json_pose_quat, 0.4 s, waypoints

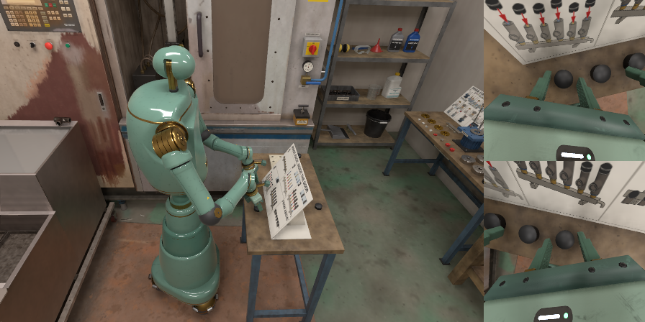R 401 -86 893, 31 15 -94, 42 -91 0, 50. L 403 69 893, 31 -14 -94, -42 -91 0, 50. Base. Camera 228 -1149 1991, 6 79 -61, 100 -5 3
{"right": {"position": [0.401, -0.086, 0.893], "rotation": [0.038, -0.961, -0.213, -0.170], "gripper": 0.050}, "left": {"position": [0.403, 0.069, 0.893], "rotation": [0.036, 0.961, -0.214, 0.169], "gripper": 0.050}, "base": [0.000, 0.000, 0.000]}

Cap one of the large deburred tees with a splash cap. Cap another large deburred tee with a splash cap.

{"right": {"position": [0.402, -0.086, 0.875], "rotation": [0.038, -0.961, -0.212, -0.171]}, "left": {"position": [0.402, 0.069, 0.876], "rotation": [0.036, 0.961, -0.214, 0.170]}}
